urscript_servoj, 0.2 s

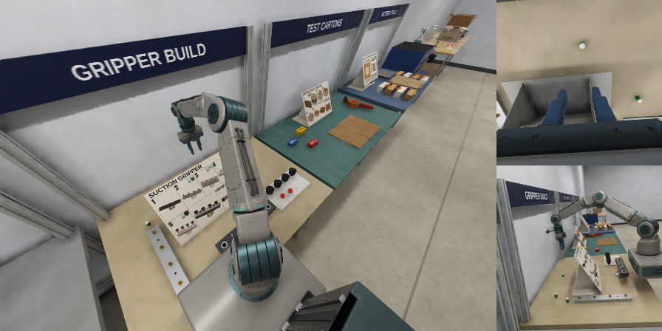R joints 32 53 36 69 -30 74 4, 654 -144 244, -11 0 -99, 1 -100 0, 36. Torso joints 615. Base. Camera -17 96 826, 51 -46 -73, -67 -74 0
servoj([0.5581, 0.9189, 0.6249, 1.2077, -0.5165, 1.2873, 0.0626])
rq_move(172)
set_torso([0.615])
set_base([0.000, 0.000, 0.0000])

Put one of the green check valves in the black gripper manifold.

servoj([0.5093, 1.0523, 0.5866, 1.0916, -0.5453, 1.2952, 0.0546])
set_torso([0.616])
set_base([0.000, 0.000, -0.0003])
